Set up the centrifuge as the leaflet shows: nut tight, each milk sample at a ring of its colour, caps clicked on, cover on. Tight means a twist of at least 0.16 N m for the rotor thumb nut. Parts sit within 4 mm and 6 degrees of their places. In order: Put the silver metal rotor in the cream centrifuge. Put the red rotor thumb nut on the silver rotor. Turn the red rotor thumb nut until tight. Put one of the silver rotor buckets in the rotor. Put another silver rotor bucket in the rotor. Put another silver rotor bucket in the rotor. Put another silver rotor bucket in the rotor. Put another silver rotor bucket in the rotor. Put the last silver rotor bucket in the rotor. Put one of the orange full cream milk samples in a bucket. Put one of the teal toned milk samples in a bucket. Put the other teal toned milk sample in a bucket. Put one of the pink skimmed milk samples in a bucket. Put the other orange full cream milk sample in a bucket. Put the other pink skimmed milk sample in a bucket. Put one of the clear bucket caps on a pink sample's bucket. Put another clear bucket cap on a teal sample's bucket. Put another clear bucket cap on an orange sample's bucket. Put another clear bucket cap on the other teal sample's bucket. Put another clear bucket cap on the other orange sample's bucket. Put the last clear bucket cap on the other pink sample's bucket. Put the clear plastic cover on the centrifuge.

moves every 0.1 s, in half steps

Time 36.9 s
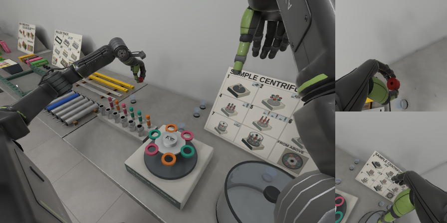C539 R543533331500600500567500574096t515488623i521606624m504606625r487607622l472604602e528530251 L461600445500600501463501407024t515474624i524434625m506434624r490458556l478458551e385578394

L531448416r500499499
L531450414
L530456410
L530460408e528480498
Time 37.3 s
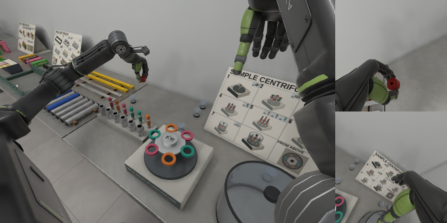C539 R543534331500600500567500574096t515488623i521606624m504606625r487607622l472604602e528530252 L468591427500600501463501407024t515474624i523434625m507435625r490457556l478458551e389575394

Re500500502 L532466406
L532474406e536484494
Re498506504 L532486404
L534486404e534468492
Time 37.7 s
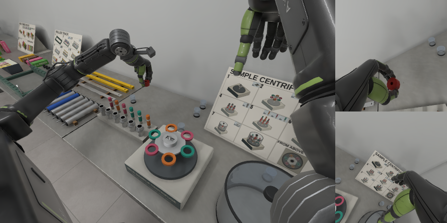C539 R543533331500600500567500574096t515488623i521606624m504606625r487607622l472604602e527531252 L475586407500600501463501407024t515474624i523434625m507435625r490457556l478458551e396572392

L536492402e531454490
L532500404e531448486
L534492404e533436482
L534498404e539434476
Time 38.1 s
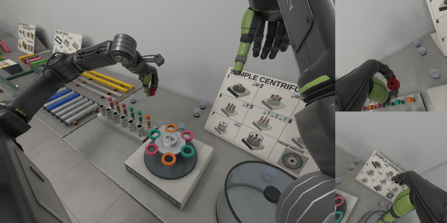C539 R543533331500600500567500574096t515488623i521606624m504606625r487607622l472604602e528530252 L482586387500600501463500407024t515474624i523434625m507435625r490457556l478458551e403560390

L536496402e542430467
L536496402e547432459
L534492402e551436455
L534490404e553448453
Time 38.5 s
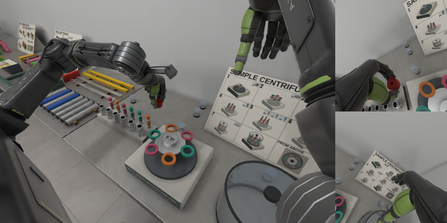C539 R543533331500600500567500574096t515488623i521606624m504606625r487607622l472604602e528530252 L490585366500600501463500407024t515474624i523434625m507435625r490457556l478458551e413545381

L534492408e553454447
L532496410e550458443
L528496412
L527498416t503473491i498516495m499511496
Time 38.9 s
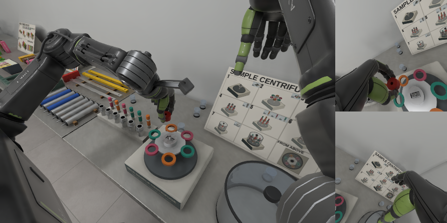C539 R543534331500600500567500574096t515488623i521606624m504606625r487607622l472604602e528530252 L498585346499600500463500407024t515474624i523434625m506435625r490457556l478458551e425537369

L522510430t502479494i499513496m499508497
L513528455t502478493i499514496
L505534478t502479494i499513496
L499530492
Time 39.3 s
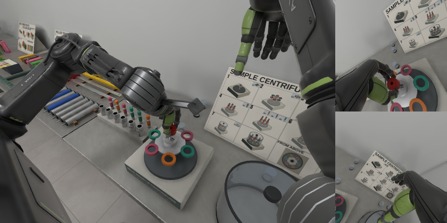C539 R543534331500600500567500574096t515488623i521606624m504606625r487607622l472604602e528530252 L501590338499600500463500407025t515474624i524434625m506435625r490457556l478458551e432539364

L498518498
hold
hold
hold
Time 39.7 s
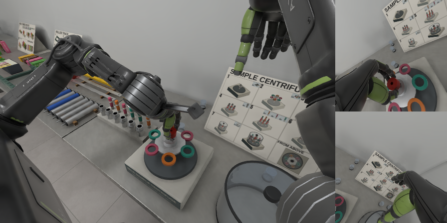C539 R543534331500600500567500574096t515488623i521606624m504606625r487607622l472604602e528530252 L501592338500600500463500407025t515474624i524434625m506435625r490457556l478458551e433540364

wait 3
L496498500
L494498502
hold
L496498502
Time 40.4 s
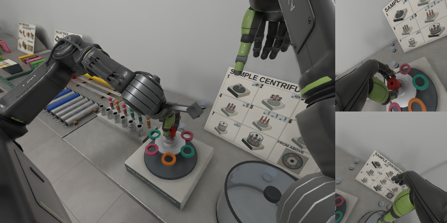C539 R543534331500600500567500574096t515488623i521606624m504606625r487607622l472604602e528530252 L500592338500600500463500407025t515474624i524434625m506435625r490457556l478458551e433540364

hold
hold
L496502498e498496500
L494506498
L494506498
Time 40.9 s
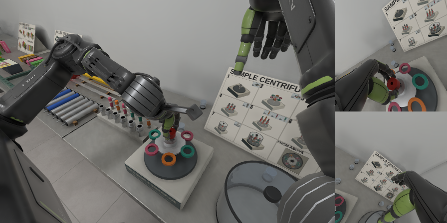C539 R543534331500600500567500574096t515488623i521606624m504606625r487607622l472604602e528530252 L500593338500600500463500407025t515474624i524434625m506435625r490457556l478458551e433539364

L496506500
L496506500
L498506500i497514495m500507497
L498506500
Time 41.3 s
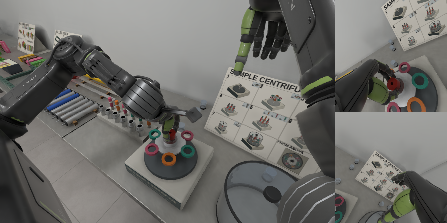C539 R543534331500600500567500574096t515488623i521606624m504606625r487607622l472604602e528530252 L500595338499600500463500407025t514474624i524435625m506435625r490457556l478458551e433540365

L498506500
Lt504476493
Lt504473491i498515495m500509497
Lt505470489i498517494m500511496
Lt505469489i498518494
L498502500500502500500
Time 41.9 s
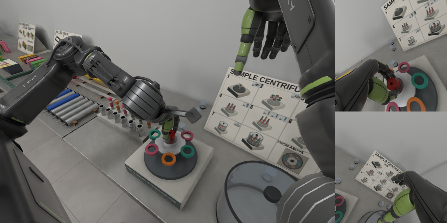C539 R543534331500600500567500574096t515488623i521606624m504606625r487607622l472604602e528530252 L500595338500600500463500407024t514474624i523435625m506435624r490457556l478458551e433541365

L498502500500506500500
L498502498500510500500
L498502498500514500500
L498502500500520500500
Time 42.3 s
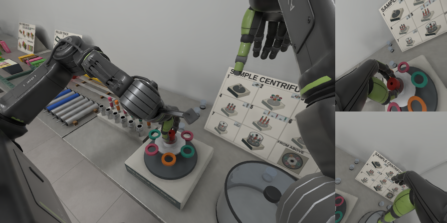C539 R543534331500600500567500574096t515488623i521606624m504606625r487607622l472604602e528530252 L500595338500600500457500410024t515474624i524435625m506435624r490457556l478458551e432541366

L498502500500528500500
L498502500500532500500
L498502500500534500500
L498502502498536500500
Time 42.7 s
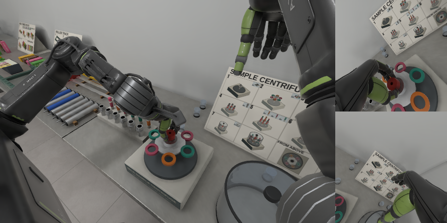C539 R543534331500600500567500574096t515488623i521606624m504606625r487607622l472604602e528530252 L500595338500600500441500419024t515474624i524435625m506435624r490457556l478458551e428542370

L500502502498538500500e474510526
L500504500500538500500
L500504500502538498500
L500504500500538500500
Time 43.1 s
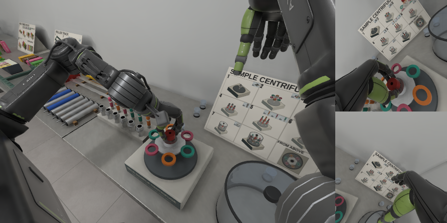C539 R543533331500600500567500574096t515488623i521606624m504606625r487607622l472604602e528530252 L500595338500600500420500440024t516475624i524435625m506436624r490457556l478458551e423544375

L500504500500538500500
L500504500500536500500
L500504500500536500500
L500504500500538500500
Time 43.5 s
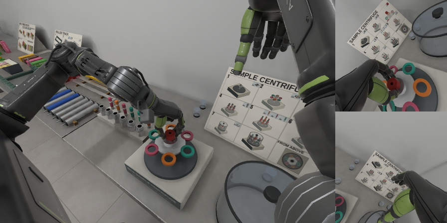C539 R543534331500600500567500574096t515488623i521606624m504606625r487607622l472604602e528530252 L500595338500600500407500464024t516475624i524435625m506436624r490457556l478458551e419548380

L500504500500538500500e481518517
L500504500500538500500
L500504500500536500500t502468488m500509497
L498504500500536500500
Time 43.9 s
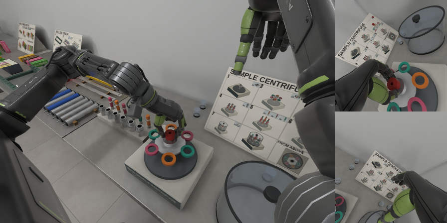C539 R543534331500600500567500574096t515488623i521606624m504606625r487607622l472604602e528530252 L500595338500600500401500487024t516475624i524435625m506436624r490457556l478458551e415552383

L498504500500538498500
L498504500500538500500
L498504502500538500500
L500504502500538500500
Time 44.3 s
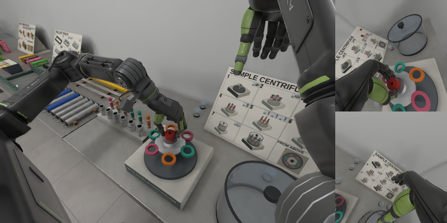C539 R543534331500600500567500574096t515488623i521606624m504606625r487607622l472604602e528530252 L500595338500600500401500514024t515474624i524435625m506436625r490457556l478458551e413557385

L500504500500536500500
L498504500500536500500e502520504
L498504500500538500500
L500506500500538500500
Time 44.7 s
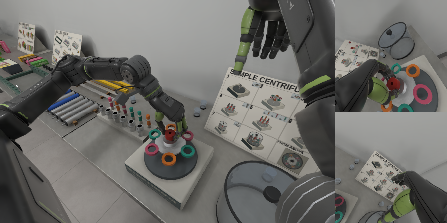C539 R543533331500600500567500574096t515488623i521606624m504606625r487607622l472604602e528530252 L500595338500600500408500539024t516474624i524435625m506436625r490457556l478458551e414561386

L498506500500538500500
L498506500500538500500
L498506498500536500500
L498506498500536502500
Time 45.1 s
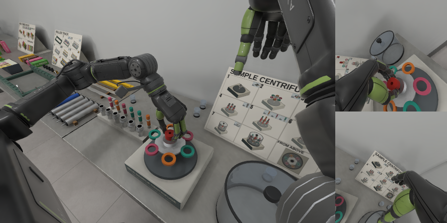C539 R543534331500600500567500574096t515488623i521606624m504606625r487607622l472604602e528530252 L500595338501600500424501565024t515474624i524435625m506436625r490457556l478458551e417566385

L498506498500538502500
L498506498500538500500e519512491
L498506498502536500500
L498506498502532500500
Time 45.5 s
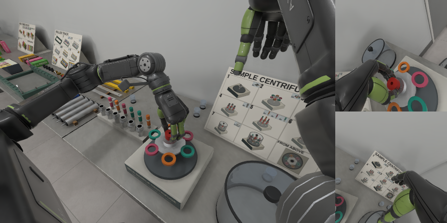C539 R543534331500600500567500574096t515488623i521606624m504606625r487607622l472604602e528530252 L500595338500600499441501581024t515474624i524435625m506436625r490457556l478458551e421568383

L498506498500528500500
L498506500500524502500
L498506500500516502500
L498506500500510500500
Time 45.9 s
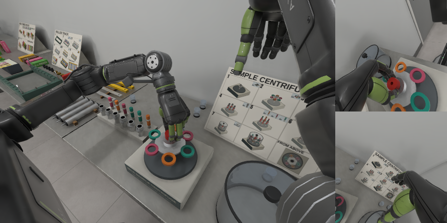C539 R543534331500600500567500574096t515488623i521606624m504606625r487607622l472604602e528530252 L501595338500600500458500591024t515474624i524435625m506436625r490457556l478458551e425569381

L498506500500506500500
hold
hold
L498506500502504500500
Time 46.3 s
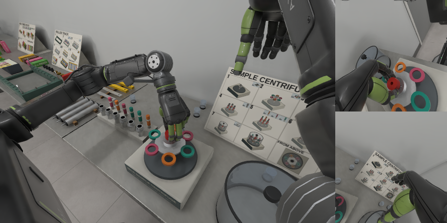C539 R543533331500600500567500574096t515488623i521606624m504606625r487607622l472604602e528530252 L501595338500600499460501592024t515474624i524435625m506436625r490457556l478458551e425569381

L498506500502510500500
L498504500500514500500
L498504500500518500500
L498504500500524500500
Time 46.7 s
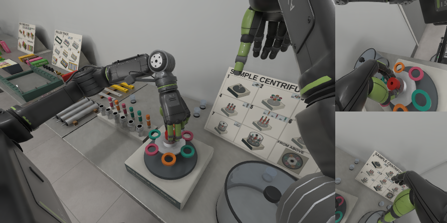C539 R543534331500600500567500574096t515488623i521606624m504606625r487607622l472604602e528530252 L501595338500600499469501595024t515474624i524435625m506436625r490457556l478458551e427570380

L498504500500528500500
L498502500500530500500
L498502500502532500500t502470489i497519493
L498502500502532500500
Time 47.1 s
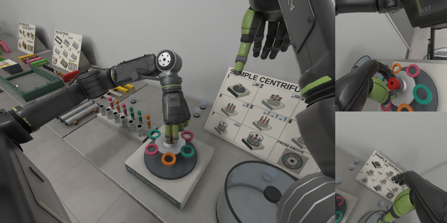C539 R543534331500600500567500574096t515488623i521606624m504606625r487607622l472604602e528530252 L501595338500600499490501599024t515474624i524434625m506436625r490457556l478458551e432570376

L498502500502528500500e523492481
L498502500500524500500
L498500500500520500500
L498500500500514500500
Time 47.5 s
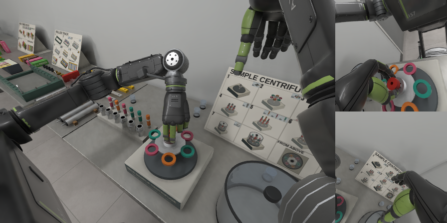C539 R543534331500600500567500574096t515488623i521606624m504606625r487607622l472604602e528530251 L501595338500600499508501600024t515474624i523434625m506436625r490457556l478458551e436569372

L498500500502508500500
L498500500502504500500
hold
hold
L496500500t501484496i499510497m500505498
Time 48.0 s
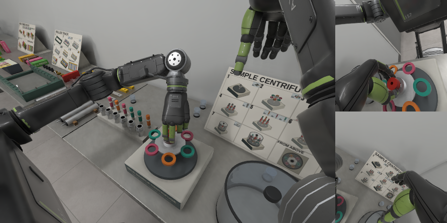C539 R543534331500600500567500574096t515488623i521606624m504606625r487607622l472604602e528530251 L501595338500600500511500599024t515474624i523434625m506436625r490457556l478458551e437569371

L496500502t500501500i500501500m500501500
L496500502500490500500t500502500i500498500m500498500
L494500502500476500500t500504500i500496500m500496500
L494500502500458500500t500509500i500490500m500489500r500501502l500501501
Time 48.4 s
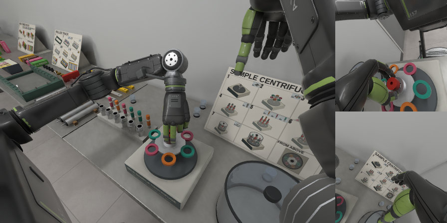C539 R543534331500600500567500574096t515488623i521606624m504606625r487607622l472604602e528530251 L500596338499600500499500600031t515477624i524431625m506432625r490457556l478458551e435569373

L496498500500446498500t500511500i500486500m500486500r500502506l501502505e454500537
L496496498500432498500t500508500i500491500r500502506l500501503
L496496498500420500500t500503500i500497500m500496500r500503504l501502505
L496498498500414500500r500500504l500501504
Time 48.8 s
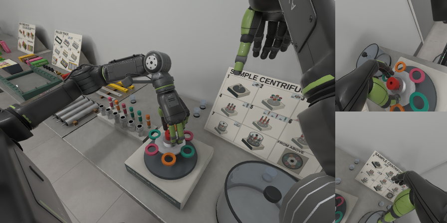C539 R543534331500600500567500574096t515488623i521606624m504606625r487607622l472604602e528530251 L500596338499600501449499586051t515486624i524420626m506420625r490460562l479460556e424569382

L498498500500412498500t500499500e442470528
L498498500498412498500r500499503l500500502
L496496498498414498500r500500502l501500502
L496496498500414500500
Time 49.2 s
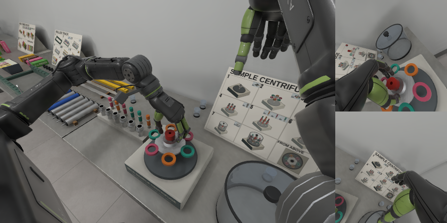C539 R543533331500600500567500574096t515488623i521606624m504606625r487607622l472604602e528530252 L500596338500600500411500545050t515485624i524421626m506421625r490460565l479461559e414561386

L498498500500412500500
L500498498498412500500e509442477
L500498498498412500500
L498498500500412500500
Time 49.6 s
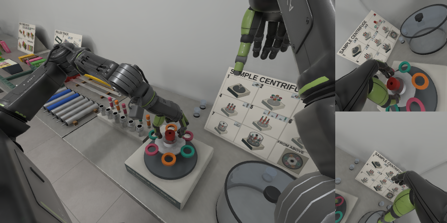C539 R543534331500600500567500574096t515488623i521606624m504606625r487607622l472604602e528531252 L500596338500600499403499475050t515485624i524421626m506421625r490460566l479461560e415549382

L498498498502412500500
L498498498500412500500e553458447
L496498498500412500500
L496498498500412500500
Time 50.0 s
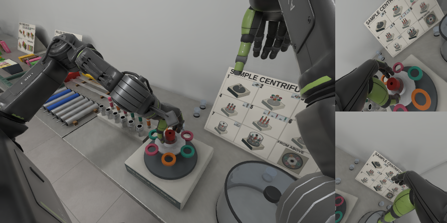C539 R543533331500600500567500574096t515488623i521606624m504606625r487607622l472604602e528530252 L500596338500600500432500427050t515485624i524421626m506421625r490460566l479461560e425540371

L498498498500414500500
L498498500500424500500
L496498500500438502500e539494455
L496498498500454502500
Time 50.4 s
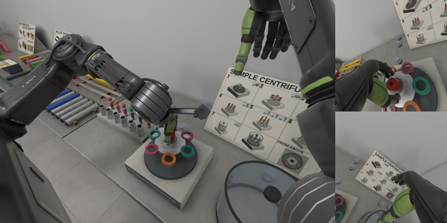C539 R543534331500600500567500574096t515488623i521606624m504606625r487607622l472604602e528530252 L500596338500600500486500401050t515485624i524421626m506421625r490460566l479461560e435539361

L496498498500468500500
L498500498500482500500
L498498500
hold
